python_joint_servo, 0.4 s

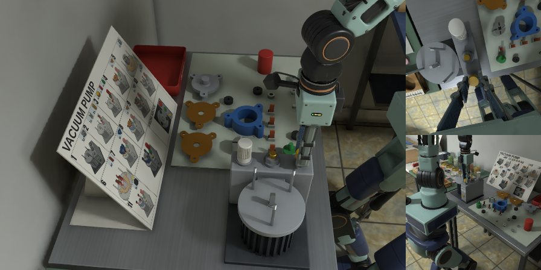R joints -24 4 -15 130 2 45 18, 359 58 181, 0 0 -100, -18 -98 0, 26. Torso joints 351. Base. Camera 602 641 873, -4 -68 -73, -100 9 -2
arm.servo_j([-0.420, 0.078, -0.257, 2.274, 0.033, 0.792, 0.322])
arm.gripper.move(0.026)
torso.move(0.351)
base.move(0.000, 0.000, 0.000)

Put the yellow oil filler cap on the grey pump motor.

arm.servo_j([-0.418, 0.092, -0.256, 2.280, 0.041, 0.773, 0.315])
arm.gripper.move(0.000)
